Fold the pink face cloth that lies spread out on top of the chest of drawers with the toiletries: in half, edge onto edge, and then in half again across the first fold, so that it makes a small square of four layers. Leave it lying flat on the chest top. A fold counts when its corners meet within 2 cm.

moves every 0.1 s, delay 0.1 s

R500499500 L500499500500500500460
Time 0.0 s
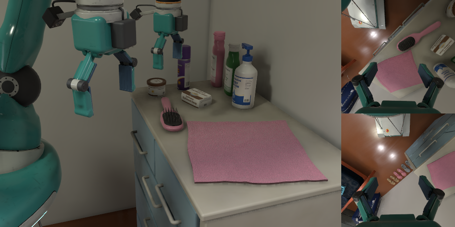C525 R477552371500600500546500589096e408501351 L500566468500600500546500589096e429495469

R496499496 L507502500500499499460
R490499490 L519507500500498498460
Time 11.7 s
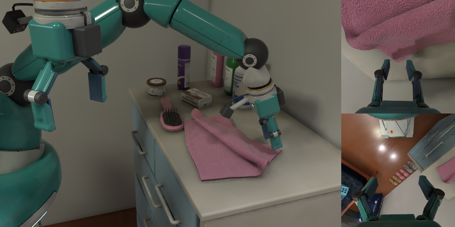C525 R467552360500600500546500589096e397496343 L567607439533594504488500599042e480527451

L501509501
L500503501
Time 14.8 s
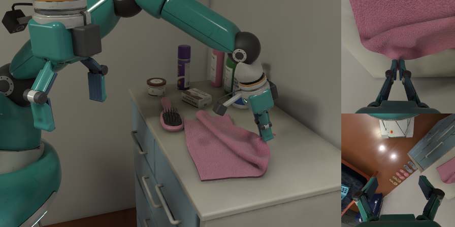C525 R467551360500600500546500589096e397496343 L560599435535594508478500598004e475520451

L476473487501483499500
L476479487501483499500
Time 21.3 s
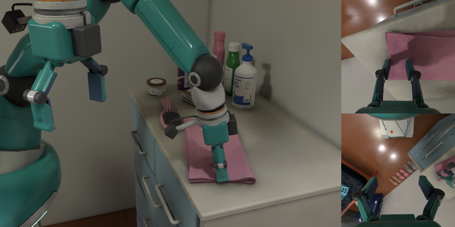C525 R467552360500600500546500589096e397496343 L530611412520598499502500600038e469513445

L499499500500500500490
L500499500500500500490
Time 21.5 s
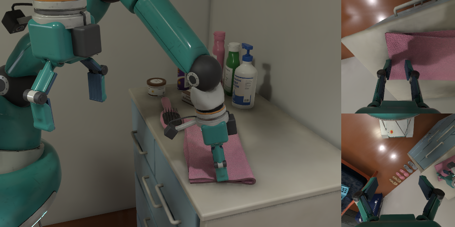C525 R467551360500600500546500589096e397496343 L530611412521598499502500600029e469513445

L500500500500500500490
L500500500500500500490
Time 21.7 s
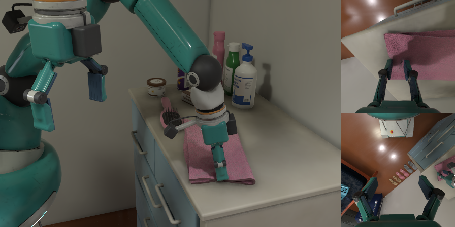C525 R467552360500600500546500589096e397496343 L530611412521598500502500600024e469513445

L500499500500500500490
L499499500500500500490
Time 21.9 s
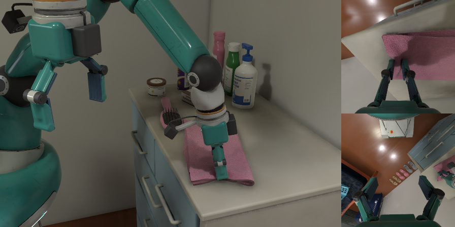C525 R467551360500600500546500589096e397496343 L530611412521598500502500600019e469513445

L499500500500500500490
L500500500500500500491
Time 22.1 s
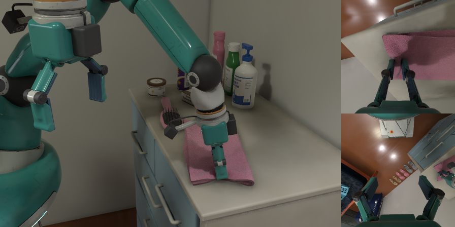C525 R467552360500600500546500589096e397496343 L530611412521598500502500600015e469513445

L500499500500500500494
L500499501500500500494
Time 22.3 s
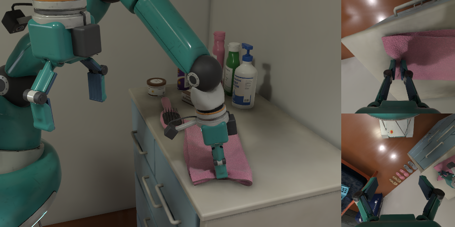C525 R467551360500600500546500589096e397496343 L530611412521598500502500600011e469513445

L500500501500500500495
L500500500500500500495
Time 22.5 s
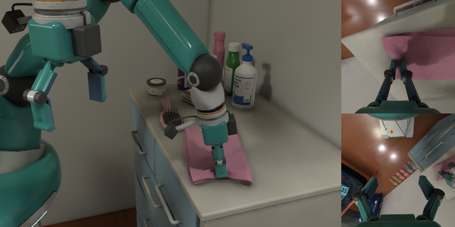C525 R467551360500600500546500589096e397496343 L530611412521598500502500600009e469513445

L500499500500500500495
hold
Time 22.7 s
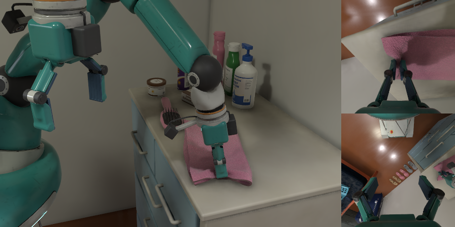C525 R467551360500600500546500589096e397496343 L530611412521598500502500600008e469513445

hold
hold
L499500500
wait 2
L500489508
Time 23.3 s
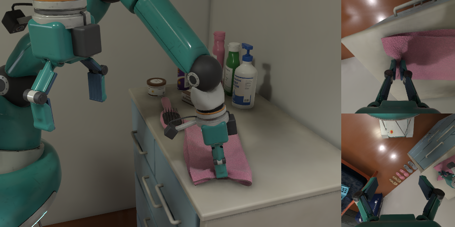C525 R467551360500600500546500589096e397496343 L530611412521598500502500600008e469513445

L500478516499500500500
L499468524497500500500
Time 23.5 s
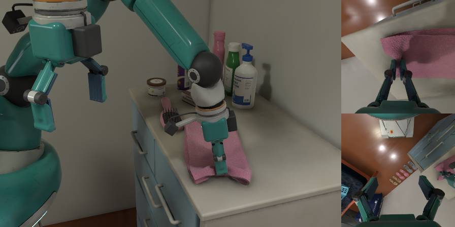C525 R467552359500600500546500589096e397496343 L530608414521598500502500600008e468512446

L499463530495500500500
L500462533494500500500
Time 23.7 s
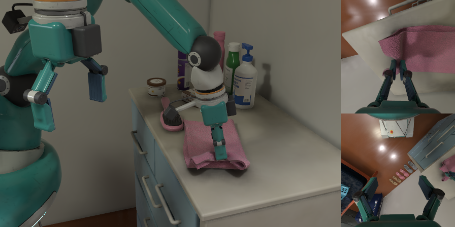C525 R467552359500600500546500589096e397496343 L530601420521598497502503600008e464509450

L500464536493500501500
L500469539493499500500
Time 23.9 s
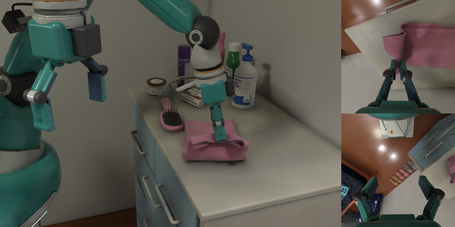C525 R467551360500600500546500589096e397496343 L530593427521597492502508600008e459506455

L499475540493499500500
L499487534494500500500
